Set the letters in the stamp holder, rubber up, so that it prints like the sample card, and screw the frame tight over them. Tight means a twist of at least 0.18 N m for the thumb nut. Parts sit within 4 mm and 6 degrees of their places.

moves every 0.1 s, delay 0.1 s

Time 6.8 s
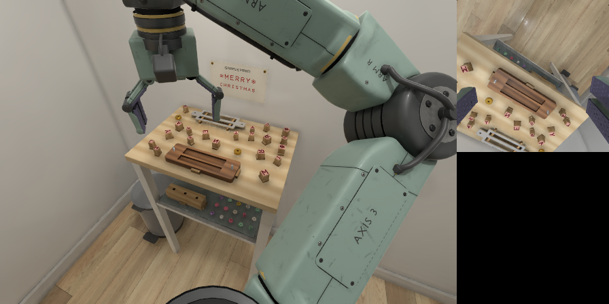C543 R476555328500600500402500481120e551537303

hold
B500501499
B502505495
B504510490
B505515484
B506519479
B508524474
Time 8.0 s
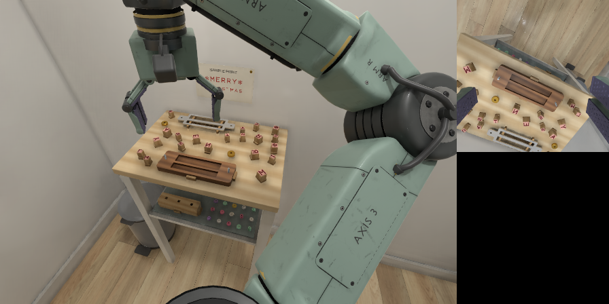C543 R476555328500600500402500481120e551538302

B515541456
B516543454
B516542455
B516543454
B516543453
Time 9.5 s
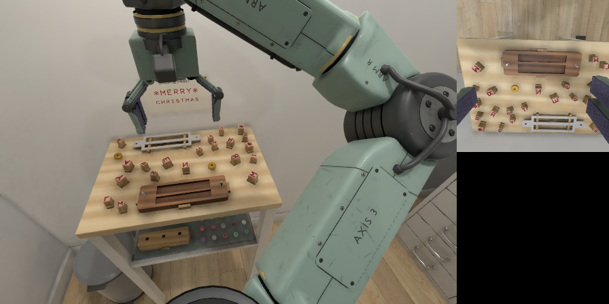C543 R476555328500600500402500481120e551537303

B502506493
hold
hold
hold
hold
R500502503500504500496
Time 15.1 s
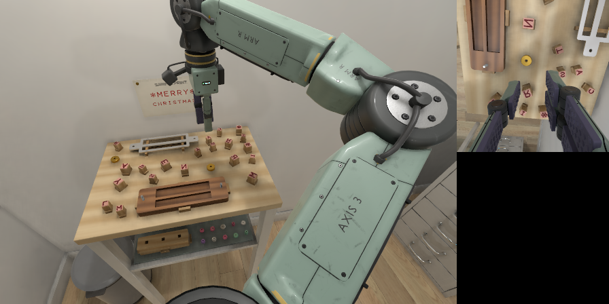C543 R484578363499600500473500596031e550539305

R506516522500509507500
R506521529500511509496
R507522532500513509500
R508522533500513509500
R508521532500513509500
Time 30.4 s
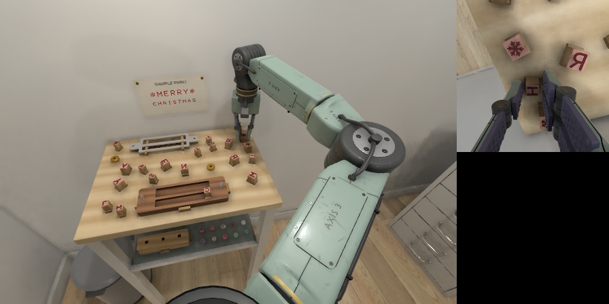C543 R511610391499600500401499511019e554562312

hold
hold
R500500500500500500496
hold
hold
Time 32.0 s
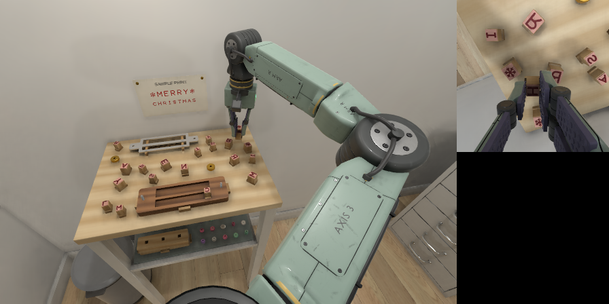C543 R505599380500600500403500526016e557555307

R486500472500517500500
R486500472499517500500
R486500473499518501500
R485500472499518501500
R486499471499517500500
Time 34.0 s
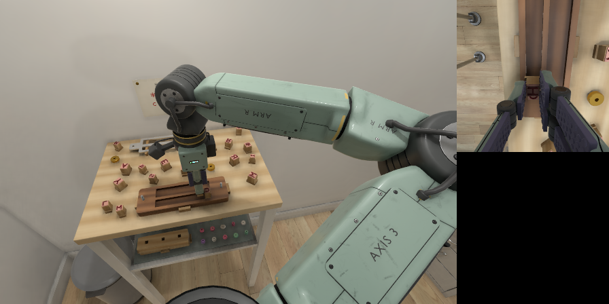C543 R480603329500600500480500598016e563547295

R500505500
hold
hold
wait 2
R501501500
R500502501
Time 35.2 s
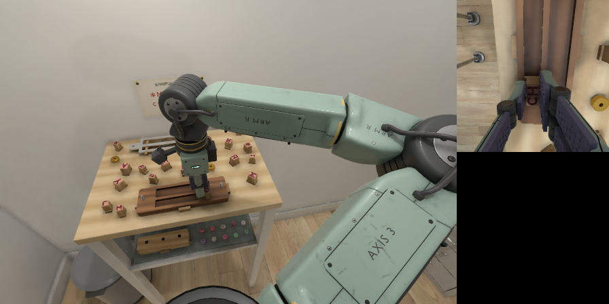C543 R480606330500600500479500598016e563548296

hold
R502500500
hold
R501500500
R501500500
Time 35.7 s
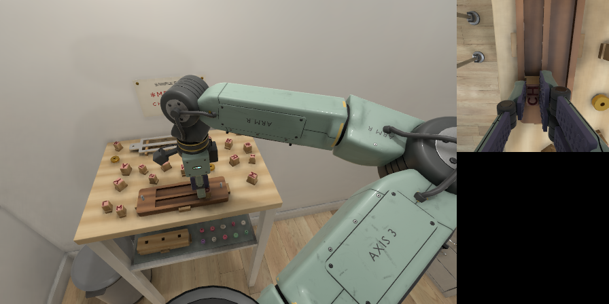C543 R480606330500600500479500598016e564549295

hold
hold
hold
R500500500500500500514
R500500500500500500505
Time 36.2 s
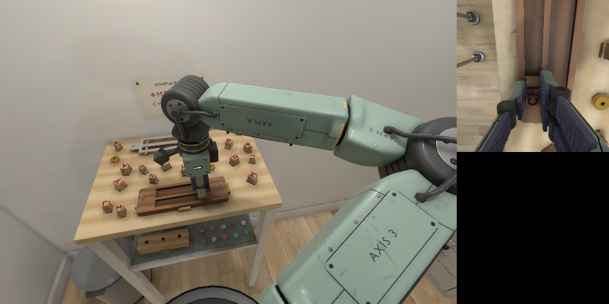C543 R481606330500600500479500598018e564549295

hold
hold
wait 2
R500497500
R497493502500501500500
R489491507500503501500
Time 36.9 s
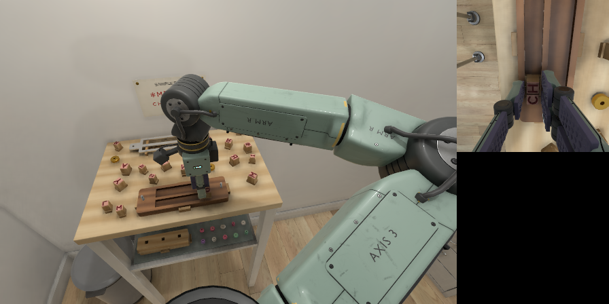C543 R480604330500600500481500598021e564548295

R480493513500505502504
R472497519500507503500e481509528
R468499522500507504500e478515533
R465499523500508504497e475508529
R465499522500508503500e474499524
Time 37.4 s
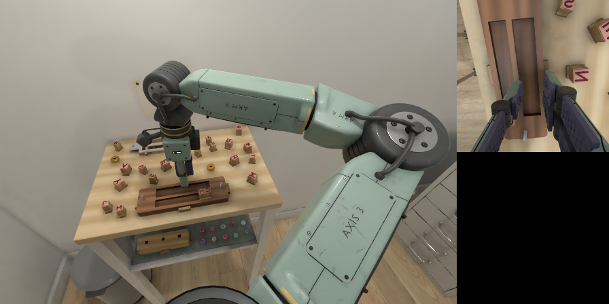C543 R465603340495600500492500600024e553550309

R466499521500508504500
R465498522500508504500
R465498522501508504500
R465498523501508504500
R465499523501508504500
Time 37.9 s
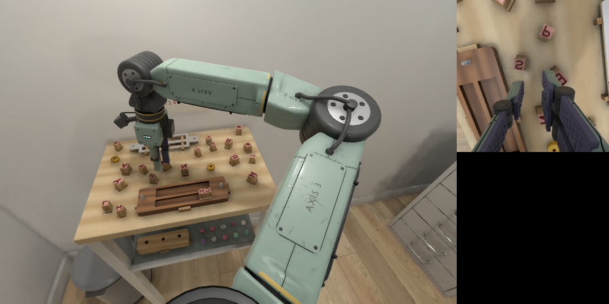C543 R445602353488599500508501600022e538549320

R466499522501508504505
R467499522501508504500
R467500522502508504500
R467500522502508503497
R467500522502508503500
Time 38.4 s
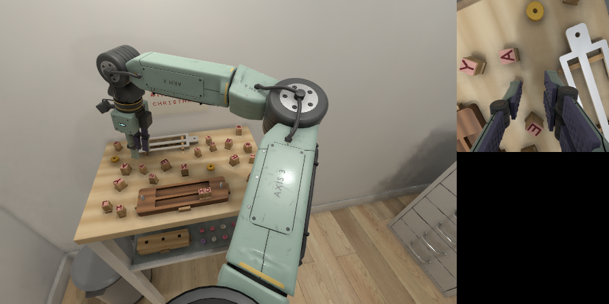C543 R427602365483598504523500597024e522550327

R466500523502508504500
R467500522502508504500
R467499522501508504500
R467500521502508504500
R474503517502506503500
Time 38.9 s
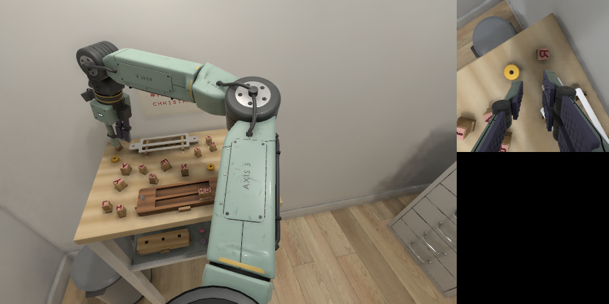C543 R411602375478597508536500593024e505552332

R481505513501504502504
R490506508
R497506503501501501500
R500503501501501501497
hold
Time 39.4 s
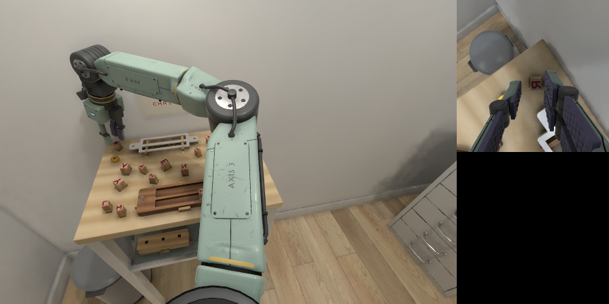C543 R405604379476597510540500592027e500554333

hold
hold
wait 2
R500501500500499500500
R500502501500498500500
R500503502500498500500
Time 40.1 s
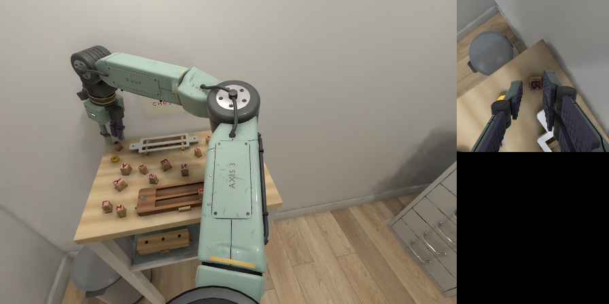C543 R405605379476597510538500592025e501554333

R500504502500497500500
R500505502500497500500
R500506502500497500500
R500506502
R500506501500499500500
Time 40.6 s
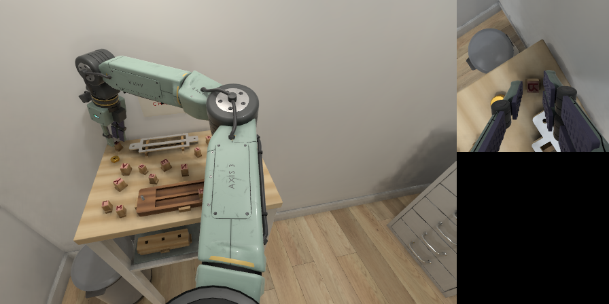C543 R405607380476597509534500594025e500556333

R500506500
R500506500
R500505500
R500504500
R500503500
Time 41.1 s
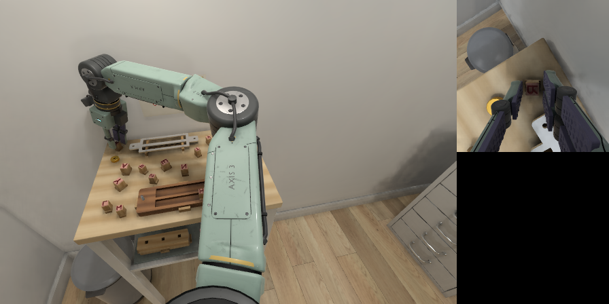C543 R405610380475597509534500594025e500557334

R500502500
hold
hold
R500500500500500500488
hold
hold
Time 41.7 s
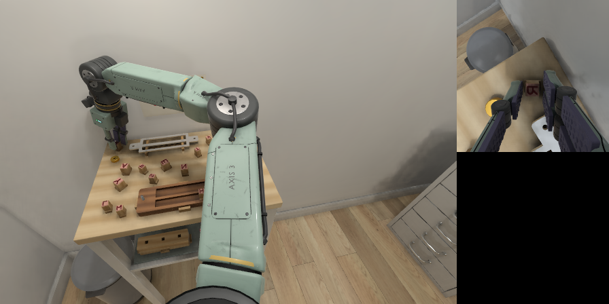C543 R405611380475597509534500594022e501558334

hold
hold
hold
R500500500500500500496
hold
hold
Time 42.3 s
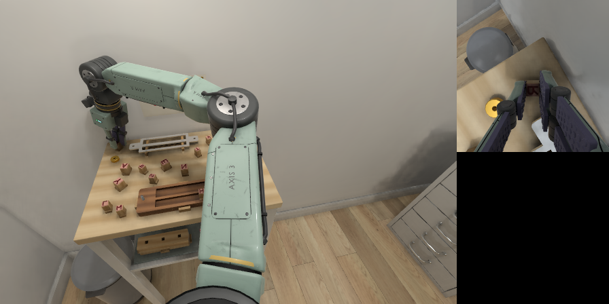C543 R405611380475597509534500594016e501558334

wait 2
R500495499
R501490498
R502484497
R502481496
R507483493
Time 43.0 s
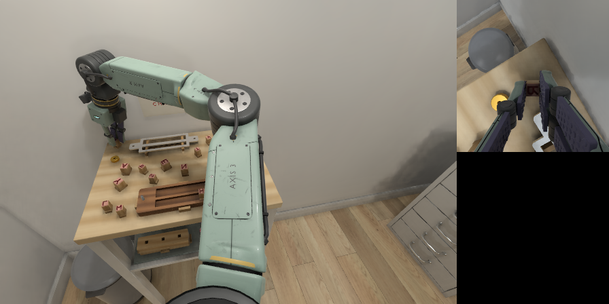C543 R406605379475597509534500594016e501555333

R512488490
R516491489500503499500
R516494488500507499500
R515497488500511500500
R515499489499515500500e517497496
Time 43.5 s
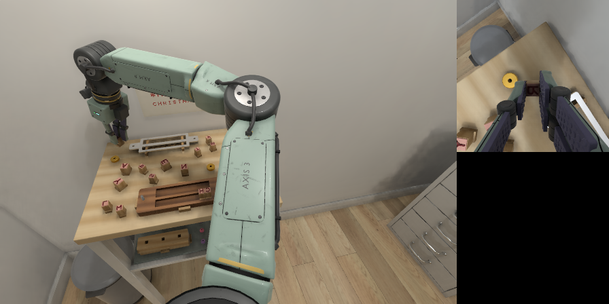C543 R414600373477597513546499589016e510550330

R515500490499517500500e516503498
R515501491500517500500e514500496
R514500490500518500500e513494494
R514499490500518500500e512497496
R515499490500517499500e512503498
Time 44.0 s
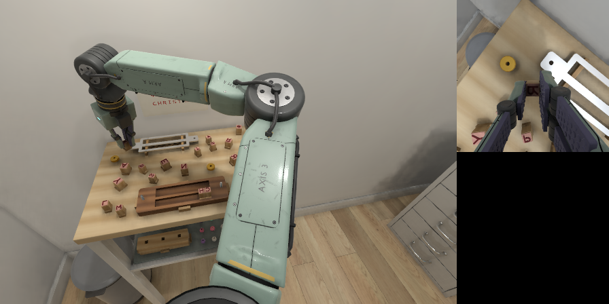C543 R422600368482596519570500571016e518549328

R516500489500517499500e511502497
R516501489500518500500e511503497
R515500490500518500500e510505499
R515499490499517500500e508501498
R514499489499517500500e507494495
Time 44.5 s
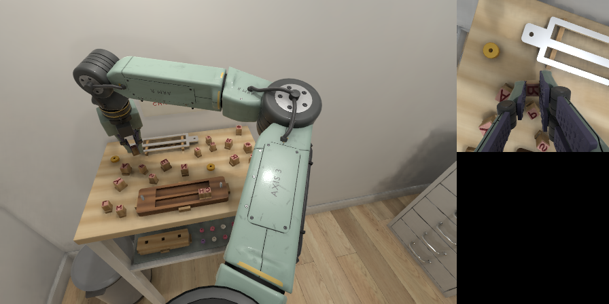C543 R431600361489596524591500542016e524550327

R515499488500518500500e507493494
R515499489500518499500e507499497
R516500489500517499500e507506500
R516500489500517500500e507504498
R516500489500518500500
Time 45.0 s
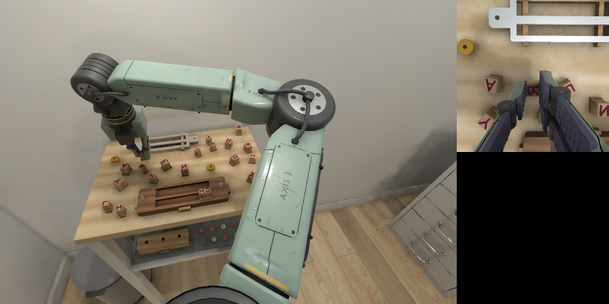C543 R438600356497596527599500513016e529550325

R515499489499518500500
R515499489499518499500
R514500489500517499500
R515500489500517500500
R516500489500517500500
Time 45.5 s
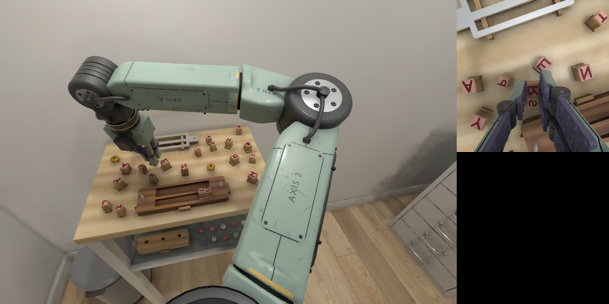C543 R446599350506596526598500480016e532545321

R516500489500518500500
R515500489500518500500
R515499489499518500500
R515499489499517500500
R515500489500517500500e506497495
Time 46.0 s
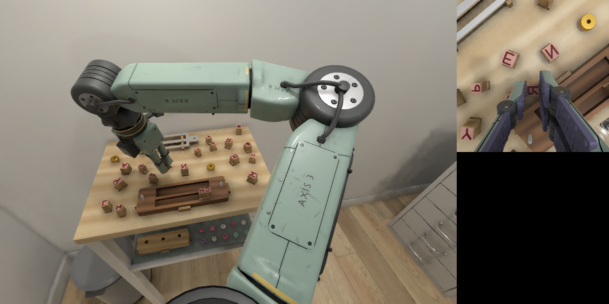C543 R455599344513596523586500449016e536541317

R516500489500518499500e507504499
R516500489500518499500e507510501
R515500489500517500500e507506498
R515500489500517500500e508498494
R515499489499518500500e507493492
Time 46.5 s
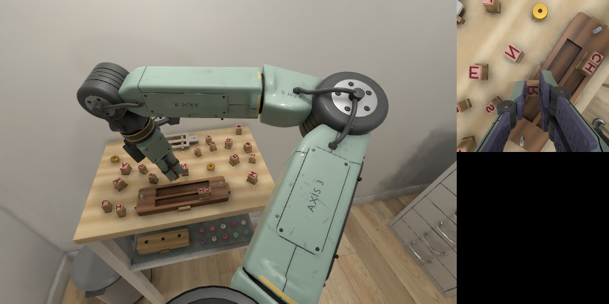C543 R463599338520596518565500424016e540543315

R515500489499518500500e507494492
R514500489500517500500e507495491
R514499489500517499500e508494490
R515499489500518499500e509494490
R515500490500517500500
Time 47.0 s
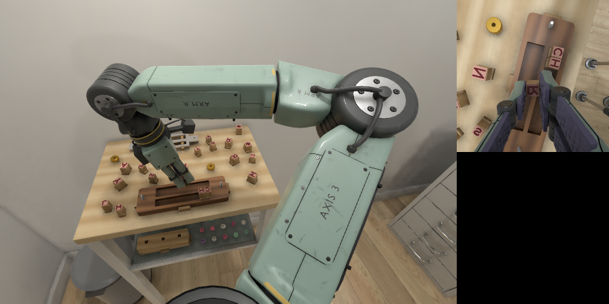C543 R471598332525596510536500407016e545540310

R512502491500515500500
R508506493499511500500
R505510496499506500500
R503512499
R501511500
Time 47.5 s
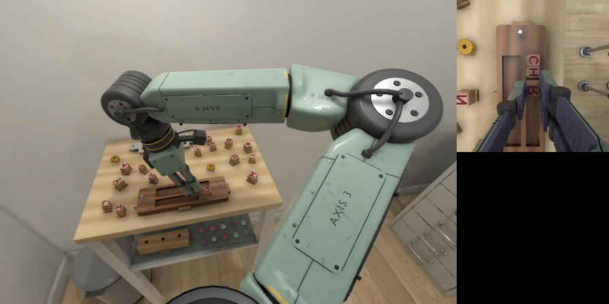C543 R475602329526596505520500402016e548540307

R500508500
R500506500
hold
hold
hold
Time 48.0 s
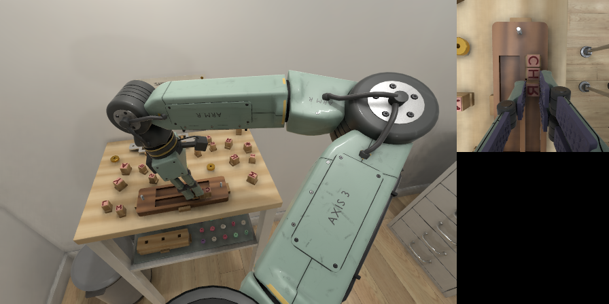C543 R475605329526596505520500402016e548540308

hold
R500500500
R500501500
R500502499
R500502499
R500502500
R500502500
R500502500
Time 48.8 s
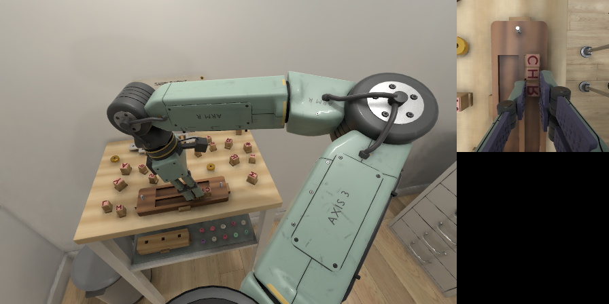C543 R475606329526596505520500402016e548541308

R500502500
R501501500
R501501500
R501500500
R501500500
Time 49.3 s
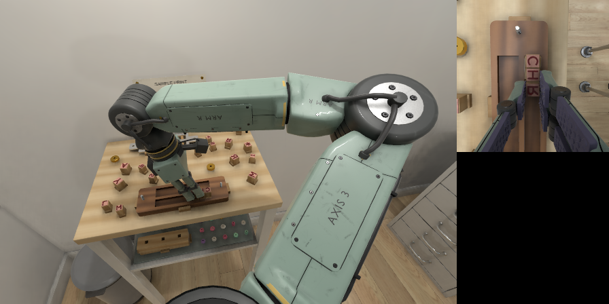C543 R476607329526596505520500402016e548541308

hold
hold
hold
R500500500500500500515
R500500500500500500505
hold
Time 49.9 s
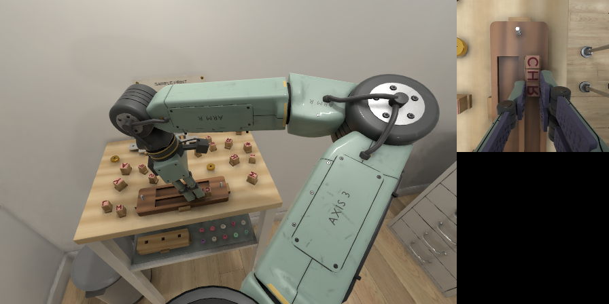C543 R476607329526596505520500402020e548541308

hold
hold
hold
R500496500
R501492501
R505491505500497501500
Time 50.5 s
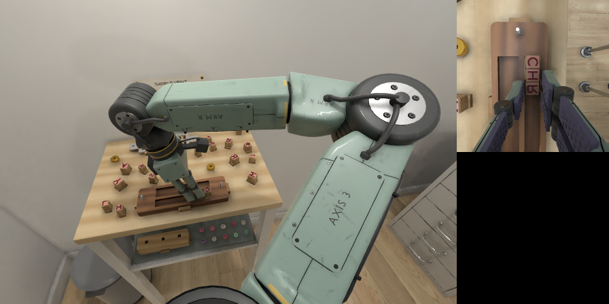C543 R476605329526596505520500402021e548540307

R509491509500492502504
R514493513499488502500
R518496516499485503500
R520498518499483504500
R522499519499482504500e522523489
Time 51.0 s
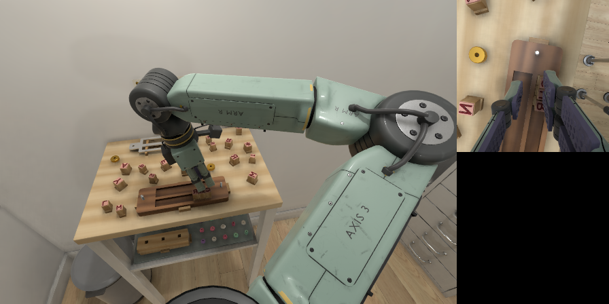C543 R484602336519598509542500409025e558547302

R521499519498482503500e519522490
R522499519498482503500
R522500518498483502503e514509485
R522500518498483502500e512500484
R521500518498482502500e510504487
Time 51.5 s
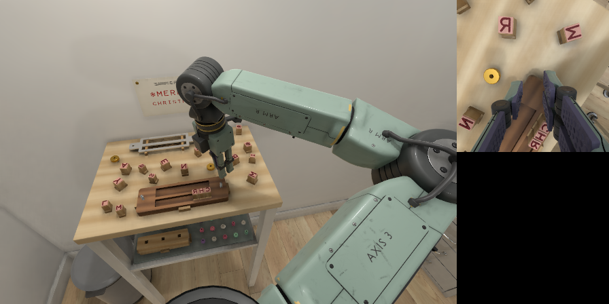C543 R497602347510599510572500430028e566554295

R521499519498482503496
R521501518497483502500
R521501518497483502497e505505496
R521501518497483501500e503501496
R521501519497482501500e501497497
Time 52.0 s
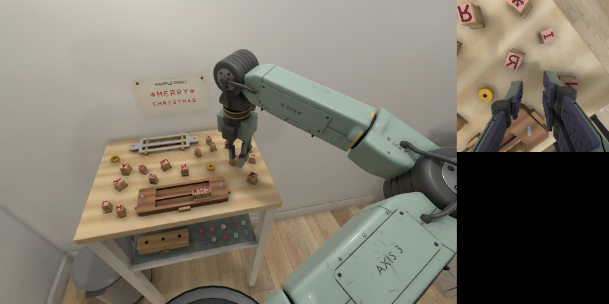C543 R508602357503600506590500457025e570558292

R521501519496482501500e499495498
R520501518497483501500e499497501
R517503515498486501500
R512506511498490501500
R507507506499495500500
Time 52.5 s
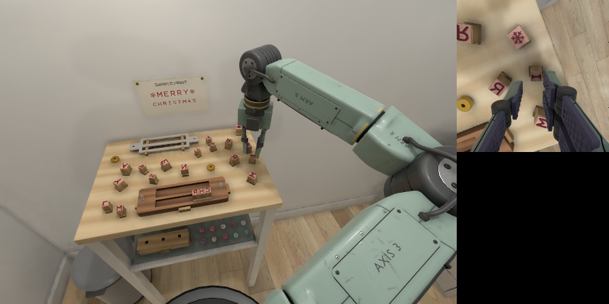C543 R517604365500600501598500480025e569559293

R502507502
hold
hold
R500500500
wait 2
R500501500
R500502500
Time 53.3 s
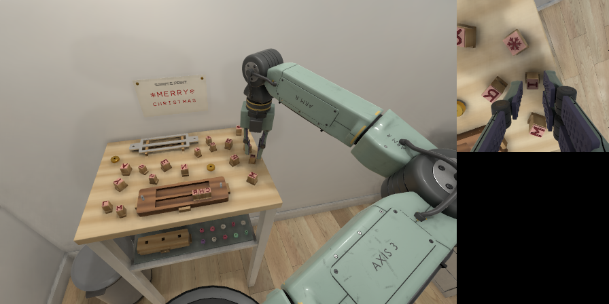C543 R517606365500600501598500481025e570560293

R500504500
R500505500
R500505500499501500500
R500505500
R499506500
